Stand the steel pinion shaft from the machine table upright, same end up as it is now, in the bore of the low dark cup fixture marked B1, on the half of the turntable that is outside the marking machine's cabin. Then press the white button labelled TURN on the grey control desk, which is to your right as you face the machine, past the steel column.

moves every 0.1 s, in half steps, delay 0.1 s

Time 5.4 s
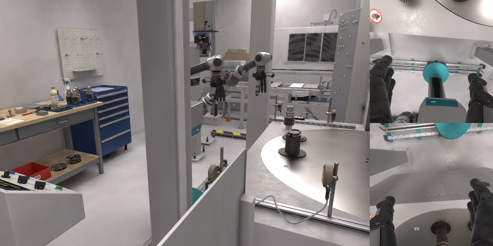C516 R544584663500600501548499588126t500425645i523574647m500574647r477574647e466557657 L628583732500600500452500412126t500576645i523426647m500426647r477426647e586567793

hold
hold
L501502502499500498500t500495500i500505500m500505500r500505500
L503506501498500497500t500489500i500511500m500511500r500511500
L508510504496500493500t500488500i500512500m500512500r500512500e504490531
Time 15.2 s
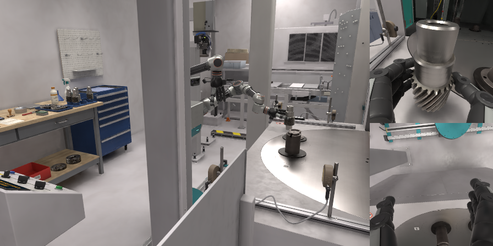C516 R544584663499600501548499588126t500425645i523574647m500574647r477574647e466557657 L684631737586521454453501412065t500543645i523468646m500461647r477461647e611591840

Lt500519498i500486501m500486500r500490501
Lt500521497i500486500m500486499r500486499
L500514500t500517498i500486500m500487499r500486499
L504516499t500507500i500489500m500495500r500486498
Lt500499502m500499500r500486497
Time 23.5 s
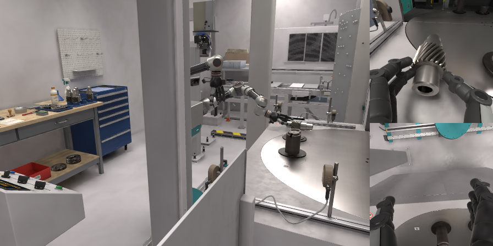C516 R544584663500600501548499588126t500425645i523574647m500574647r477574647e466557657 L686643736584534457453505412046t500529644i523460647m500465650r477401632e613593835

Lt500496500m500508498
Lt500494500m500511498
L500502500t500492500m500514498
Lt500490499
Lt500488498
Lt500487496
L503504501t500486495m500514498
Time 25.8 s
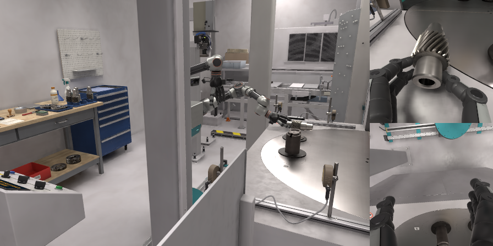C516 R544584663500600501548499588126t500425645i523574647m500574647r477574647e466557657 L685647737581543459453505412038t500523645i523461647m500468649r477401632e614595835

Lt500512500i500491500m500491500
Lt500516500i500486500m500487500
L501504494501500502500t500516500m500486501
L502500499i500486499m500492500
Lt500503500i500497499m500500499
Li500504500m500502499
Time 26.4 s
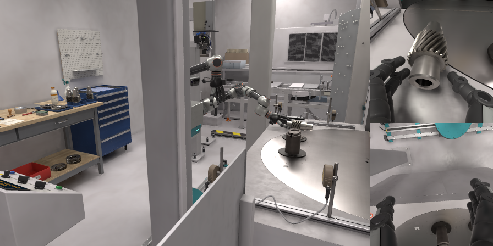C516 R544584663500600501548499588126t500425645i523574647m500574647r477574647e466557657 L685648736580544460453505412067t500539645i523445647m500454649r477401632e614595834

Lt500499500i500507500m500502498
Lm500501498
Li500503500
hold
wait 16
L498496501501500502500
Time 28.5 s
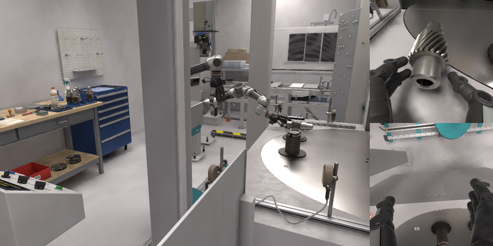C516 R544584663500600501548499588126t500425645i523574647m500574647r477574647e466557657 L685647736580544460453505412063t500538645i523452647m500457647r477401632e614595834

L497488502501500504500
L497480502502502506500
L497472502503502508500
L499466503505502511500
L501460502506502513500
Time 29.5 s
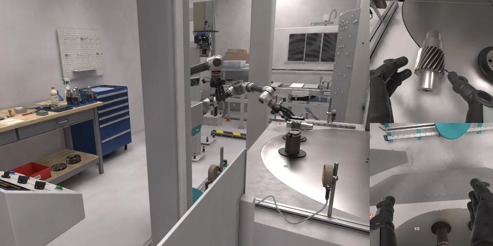C516 R544584663500600501548499588126t500425645i523574647m500574647r477574647e466557657 L685632736570561462450503413063t500538645i523452647m500457647r477401632e612591834

L521468491505502516500
L522472490507502514500
L524474489506502513500
L522480490505500511500
L518486491504500509500
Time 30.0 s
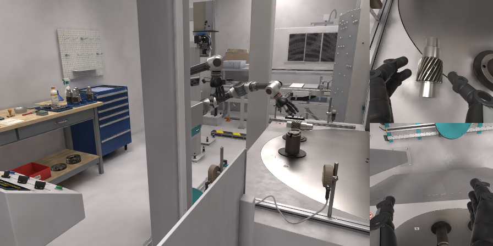C516 R544584663500600501548499588126t500425645i523574647m500574647r477574647e466557657 L691624734559573465448501415063t500538645i523452647m500457647r477401632e613592824

L512490492503500505500
L508494494502500503500
L506496498
hold
hold
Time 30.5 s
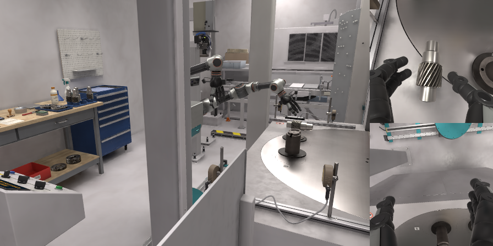C516 R544584663500600501548499588126t500425645i523574647m500574647r477574647e466557657 L694621732555577467448500415063t500538645i523452647m500457647r477401632e613594817

hold
L499500503
L500500507 B500500498
L503500512500498500500 B500500496
L504500517 B500500494
L503500522500496500500 B500500493
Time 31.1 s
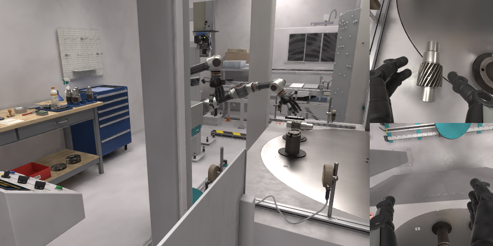C516 R543584663500600501549499587126t500425645i523574647m500574647r477574647e466557657 L694621732555577467448500415063t500538645i523452647m500457647r477401632e614594817

L504500528 B500500491
L508500533500496500500 B500500489
L508500538500494500500 B500500487
L506500542500494500500e498490533 B500500486
L506500546500494500500 B500500484
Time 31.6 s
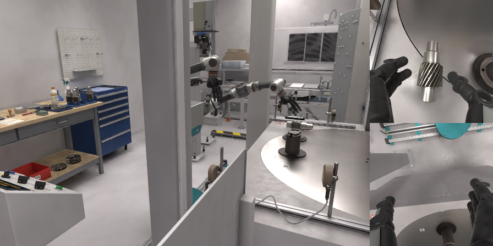C516 R538584660500600501552499585126t500425645i523574647m500574647r477574647e461557658 L694621733555576467448500414063t500538645i523452647m500457647r477401632e615593819

L510498551500494500500 B500500483
L510500556500492500500 B500500482
L510502558500492500500 B500500480
L511500560501492502500 B500500479
L510498563501492502500 B500500478
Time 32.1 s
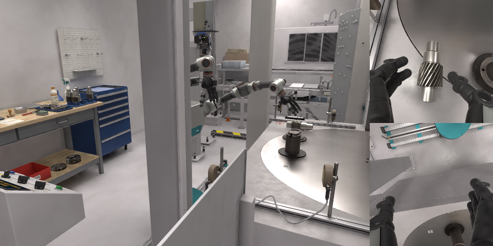C516 R530584657500600501558499581126t500425645i523574647m500574647r477574647e453557659 L694621733555576466448500415063t500538645i523452647m500457647r477401632e618592822

L511500567500490500500 B500500478
L512500569500490500500 B500500477
L512500569500490500500 B500500477
L512500569500490500500 B500500477
L512500569501490502500e492498549 B500500476
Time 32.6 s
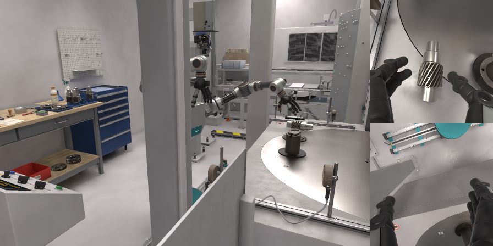C516 R519584653500600501565499576126t500425645i523574647m500574647r477574647e443557662 L694621733555576467448500414063t500538645i523452647m500457647r477401632e622593823

L513500570501492502500 B500500476
L512498569500492500500 B500500477
L512500569502490499500 B500500477
L513502566502490499500 B500500477
L511500564500490500500 B500500478
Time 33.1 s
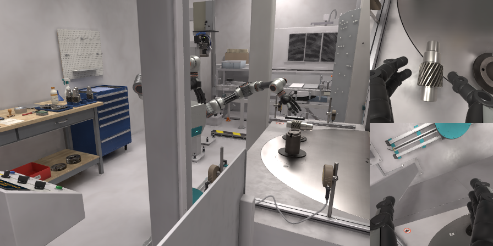C516 R508584650500600501572499570126t500425645i523574647m500574647r477574647e433557667 L694621733555576467448501415063t500538645i523452647m500457647r477401632e625594825

L510500563501492502500 B500500479
L511500560501492502500 B500500479
L510500556500492500500 B500500480
L510500551500492500500 B500500482
L509502549500492500500e493506533 B500500484
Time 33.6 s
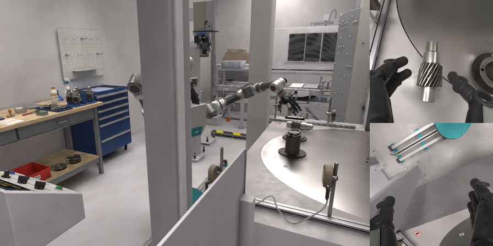C516 R498584649500600501577499564126t500425645i523574647m500574647r477574647e424557671 L694621732555576466448500415063t500538645i523452647m500457647r477401632e628597825

L509500547500494500500 B500500485
L508498541500496500500 B500500486
L506500534501494502500 B500500487
L505500530 B500500489
L505500526500496500500 B500500491
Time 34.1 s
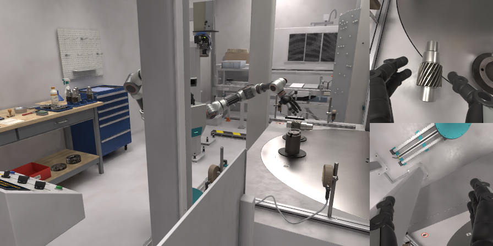C516 R491584648500600501580499560126t500425645i523574647m500574647r477574647e418557675 L694621732555577467448500415063t500538645i523452647m500457647r477401632e629600825

L503500519 B500500493
L503502515 B500500495
L501500509 B500500497
L502500503500498500500
hold
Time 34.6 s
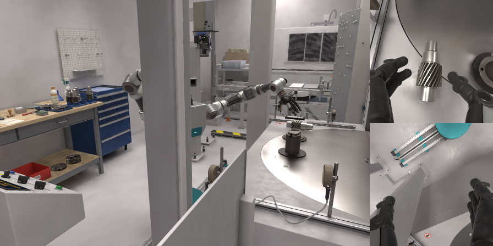C516 R488584648500600501581499558126t500425645i523574647m500574647r477574647e416557676 L694621732555577466447500415063t500538645i523452647m500457647r477401632e630602825

L500500500
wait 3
Lt500504502i500493501m500496501r500499499
Lt500515503i500480499m500487502r500498499
Lt500530502i500462493m500478502r500497498
Lt500530500i500462489m500478500r500497498
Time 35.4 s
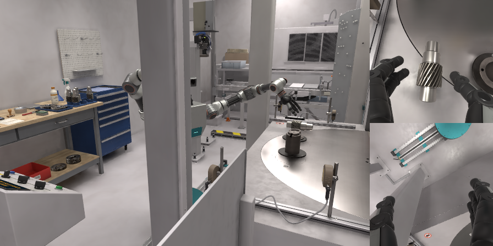C516 R488584648500600501581499558126t500425645i523574647m500574647r477574647e416557676 L694621732555577467448500415079t500546647i523439647m500449648r477399631e630602825

Lt500522498i500468485m500485499
Lt500513497i500480487m500489498
hold
Lt500505498
Lt500501498m500501499
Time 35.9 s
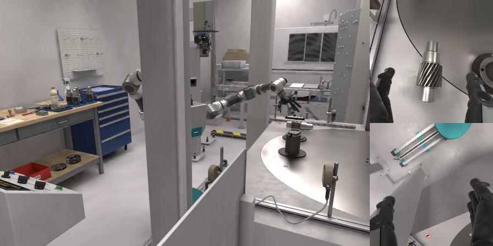C516 R488584648500600501581499558126t500425645i523574647m500574647r477574647e416557676 L694621732555577467448500415126t500573646i523399630m500427647r477398629e630602825

L503500498t500494499m500508499
L507502496501500502500t500489499m500511499
L513504491t500489500m500511500e506504484
L518508488502500503500t500491500m500512500e509506477
L524512486503500505500t500493500m500512500
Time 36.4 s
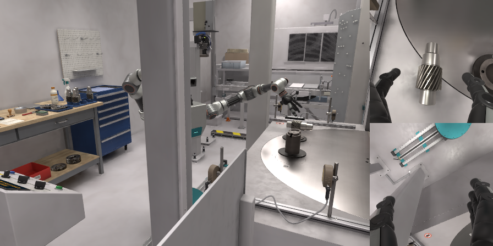C516 R488584648500600501581499558126t500425645i523574647m500574647r477574647e416557676 L696622731554577467448500415107t500564645i523398629m500439647r477397629e631602823

L528512484503500505500t500494500m500512500
L528514481503500505500t500494500m500505500
L530518480504500507500t500493499m500505500
L533520481504502507500t500492499
L533524481504502507500t500497500
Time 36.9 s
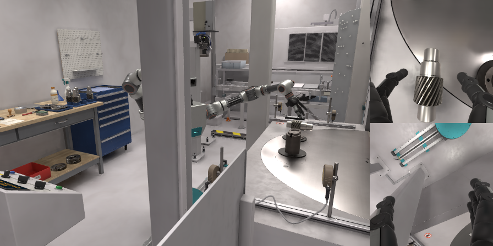C516 R488584648500600501581499558126t500425645i523574647m500574647r477574647e416557676 L704626726549582470448500415085t500554645i523398629m500451647r477397629e633601813

L529526483506500508500t500494500i500502502m500515499r500502502
L527528482506500508500t500499500i500499500m500501500r500500499
L523530485504500507500t500497500
L521530488504500507500t500498500
L518530491504500507500r500498498
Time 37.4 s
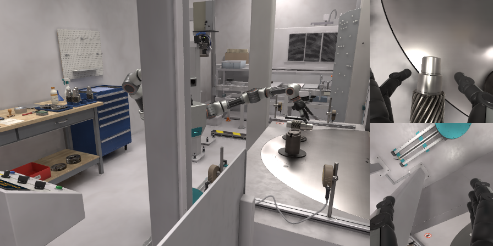C516 R488584648500600501581499558126t500425645i523574647m500574647r477574647e416557676 L711634721542587474447500415077t500550645i523398630m500456647r477400632e634603799

L515530490504500507500r500498498
L512530492504500507500
L510528493503500505500
L507524496502500503500r500498498
L504520499502500503500
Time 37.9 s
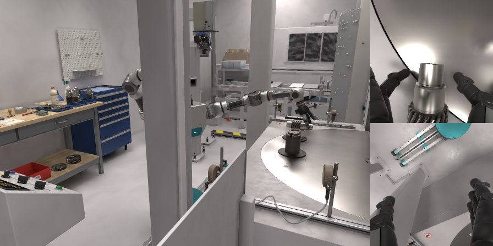C516 R488584648500600501581499558126t500425645i523574647m500574647r477574647e416557676 L715642719536590477447500415077t500549645i523398630m500454647r477402633e635606790

L502514499502500503500
L502508499r500497498
L502504499
Lr500496497
Lr500496496
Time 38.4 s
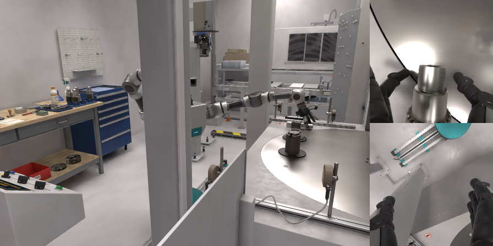C516 R488584648500600501581499558126t500425645i523574647m500574647r477574647e416557676 L716645719535591478447500415077t500549645i523398630m500454647r477401632e635608787

hold
Lt500498500m500502500
Lt500495500m500505500
Lr500496496
Lm500505500
Lm500505500
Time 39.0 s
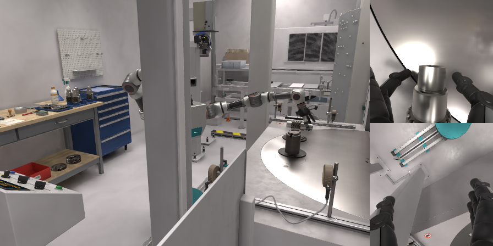C516 R488584648500600501581499558126t500425645i523574647m500574647r477574647e416557676 L716645719535591478447500415070t500546645i523398630m500458647r477402633e635608787

Lt500496500m500505500
Lt500496500m500505500
Lt500496500m500505500
Lt500495500m500505500
Lt500495500m500505500
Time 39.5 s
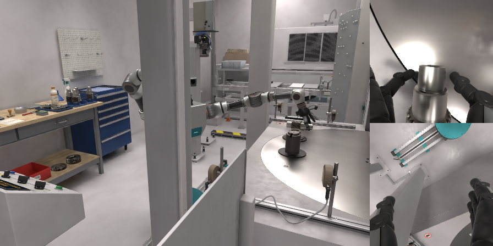C516 R488584648500600501581499558126t500425645i523574647m500574647r477574647e416557676 L716645719535591478447500415059t500541645i523398630m500464647r477402633e635608787

Lt500495500m500505500
Lt500495500m500505500
Lt500495500m500505500
Lt500495500m500505500
Lt500495500m500501500
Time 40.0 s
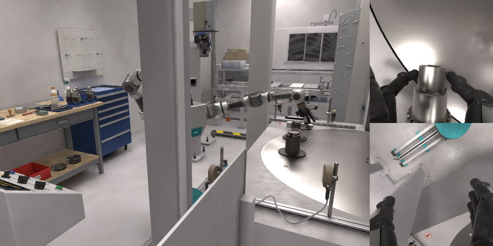C516 R488584648500600501581499558126t500425645i523574647m500574647r477574647e416557676 L716645719535591478447500415046t500535645i523398630m500471647r477402633e635608787

Lt500494500
Lt500499499m500502499
Lt500492498i500501500m500515496r500497497
Lt500484495i500503503m500529490r500499500
Lt500476492i500506505m500537484r500503502
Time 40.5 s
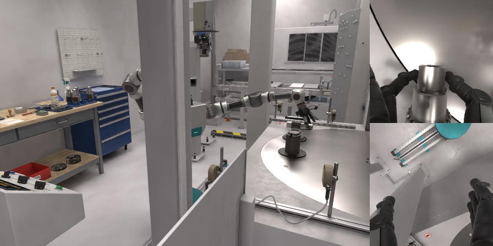C516 R488584648500600501581499558126t500425645i523574647m500574647r477574647e416557676 L716645719535591478447500415041t500531645i523399631m500472647r477402633e635608787

Li500506505m500535485r500505504
Lt500476492i500507505m500535485r500506505
Li500506504r500507505
Li500504503r500505503
Li500505503r500503502
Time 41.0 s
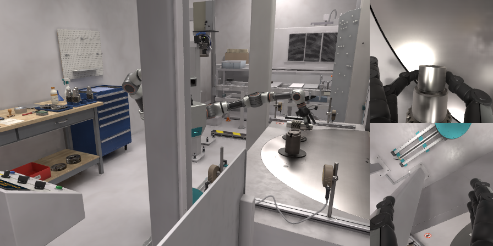C516 R488584648500600501581499558126t500425645i523574647m500574647r477574647e416557676 L716645719535591478447500415038t500530644i523409638m500474646r477408638e635608787

Lr500504502
Li500502501r500505503
Li500503502
L497496499i500503502r500504502
hold
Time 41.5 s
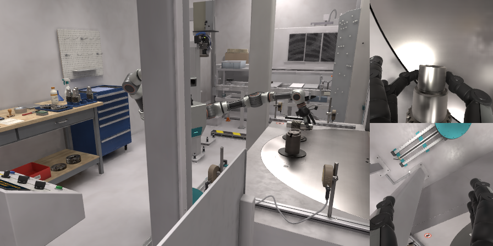C516 R488584648500600501581499558126t500425645i523574647m500574647r477574647e416557676 L716645719535591478447500415038t500530644i523413641m500474646r477415642e635608787

Li500501500
Lr500502501
hold
Li500503501r500503501
L498494501
L497492502499500498500i500504502
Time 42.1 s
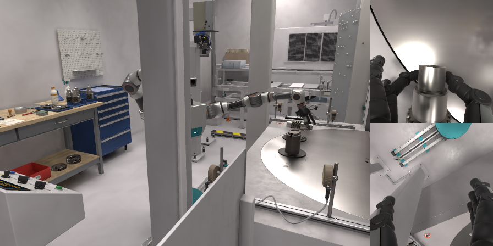C516 R488584648500600501581499558126t500425645i523574647m500574647r477574647e416557676 L716645719535591478447500415038t500530644i523417643m500474646r477420644e635608787

L494488502498500497500i500504502r500502501
L492484503498500494500
L491480504496502493500
L492476506496500493500
L490476507496500493500
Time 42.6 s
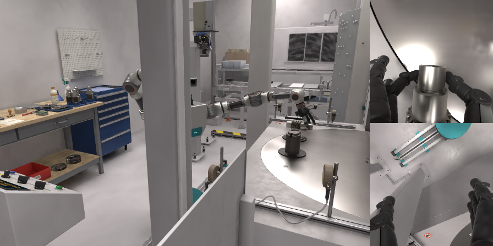C516 R489584648500600501581499558126t500425645i523574647m500574647r477574647e416557676 L715644719537590476446500416038t500530644i523422645m500474647r477423645e635607791

L490476507496500493500
L490478507496500493500
L490478507496500493500
L492480506497500495500
L491482504498500497500
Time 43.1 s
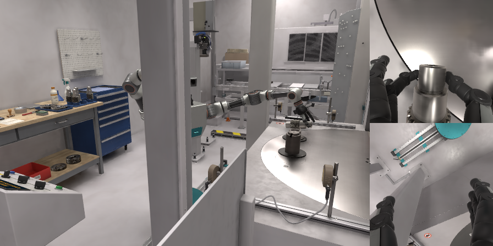C516 R489584648500600501581499558126t500425645i523574647m500574647r477574647e416557676 L714640720543586473447500415038t500530644i523422645m500474647r477423646e635606798

L492486503498500497500
hold
L495490503
hold
hold
hold
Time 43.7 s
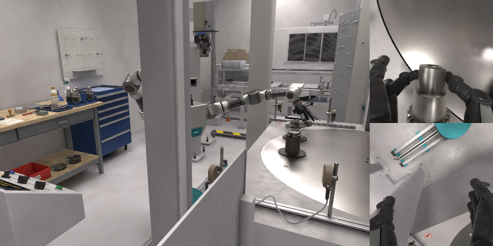C516 R489584648500600501581499558126t500425645i523574647m500574647r477574647e416557676 L713639720545585472447500415038t500530644i523422645m500474647r477423646e635605800

L495490503499500498500
L495488503498500497500
L493486504498500497500
L491482504497500495500
L489480505497500495500
L488478508496500493500
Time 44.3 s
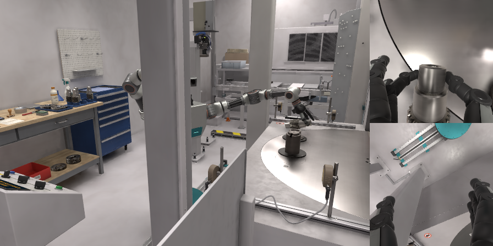C516 R489584648500600501581499558126t500425645i523574647m500574647r477574647e416557676 L713638721547583471447500415038t500530644i523422645m500474647r477423646e635605803

L488476508496500493500
L487474509496500493500
L484472508494500492500
L481466508493500490500e492490532
L479464512493500490500
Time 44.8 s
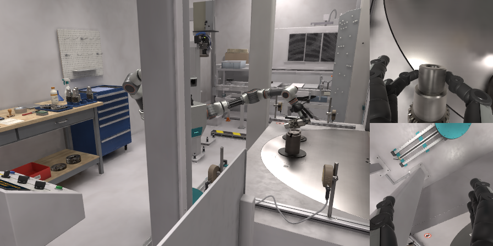C516 R489584648500600501581499558126t500425645i523574647m500574647r477574647e416557676 L711634722552579467447500415038t500530644i523422645m500474647r477423646e635605810

L477460513493500490500
L477464513493500490500
L477468513493500490500m500536484
L477470513494500492500
L477470513494500492500
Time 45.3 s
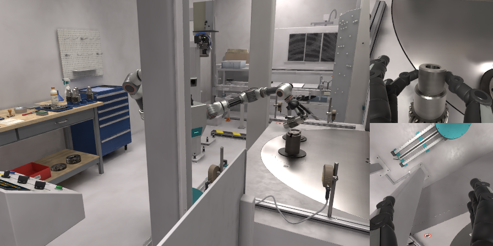C516 R489584648500600501581499558126t500425645i523574647m500574647r477574647e416557676 L706627725560571463447500415038t500530644i523422645m500474647r477423646e633605818

L477472513494500492500
L477474513494500492500
L479476512494500492500
L479480512494500492500
L481482510496500493500
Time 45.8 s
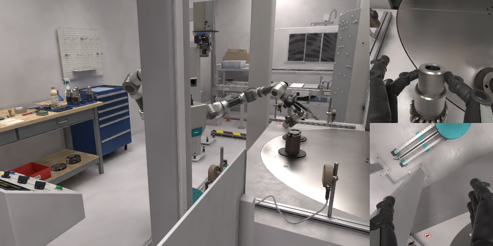C516 R489584648500600501581499558126t500425645i523574647m500574647r477574647e416557676 L702622728565564459447500415038t500530644i523422645m500474647r477423646e632607825

L482484509497500495500
L484486508497500495500
L486488507497500495500
L486488507498500497500
hold
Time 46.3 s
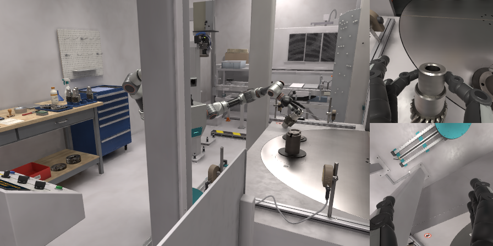C516 R489584648500600501581499558126t500425645i523574647m500574647r477574647e416557676 L698620730569558457447500415038t500530644i523422645m500474647r477423646e631609830

L492494503499500498500
L494494502
hold
hold
L494494502
L492494503
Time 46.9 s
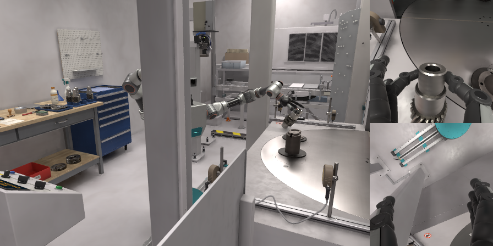C516 R489584648500600501581499558126t500425645i523574647m500574647r477574647e416557676 L698619730570557456447500416038t500530644i523422645m500474647r477423646e631610832

L490492507499500498500
L488492508
L486490507498500497500
L486490507497500495500
L484490508497500495500
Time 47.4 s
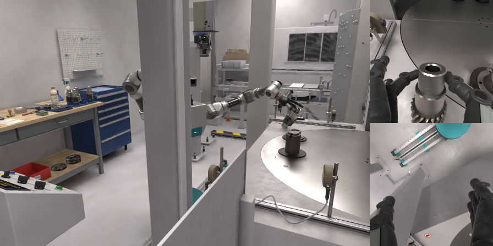C516 R489584648500600501581499558126t500425645i523574647m500574647r477574647e416557676 L696618731571555455446500416038t500530644i523422645m500474647r477423646e630611833

L482490509497498495500
L481490510497498495500
L481490510497500492500
L479492512496500493500
L479492512496500493500
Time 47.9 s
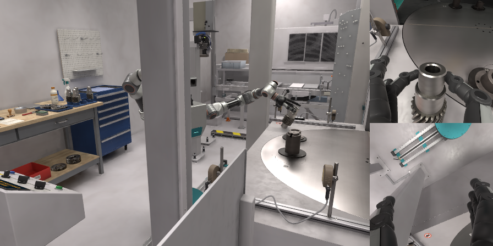C516 R488584648500600501581499558126t500425645i523574647m500574647r477574647e416557676 L692616734574549454447501415038t500530644i523422645m500474647r477423646e629615837

L479494512496500493500
L477494513496500493500
L478496514496500493500
L480496513494500492500
L482498512496498493500
